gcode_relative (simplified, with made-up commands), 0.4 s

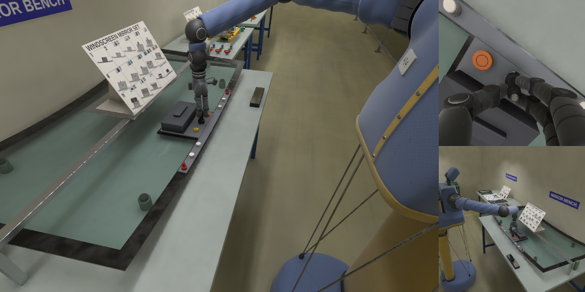R 748 -412 102, 0 2 -100, -49 87 1, 8, tips 0 -16 176, 15 15 178, -15 13 178. Base. Camera 444 540 701, 17 -76 -63, -98 -22 0

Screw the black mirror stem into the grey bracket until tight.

G91 G1 X-1.9 Y-0.3 Z-0.2 A-0.1 B0.3 C-32.4 S0.0
M100 (middle) 0.0 -1.2 -0.8
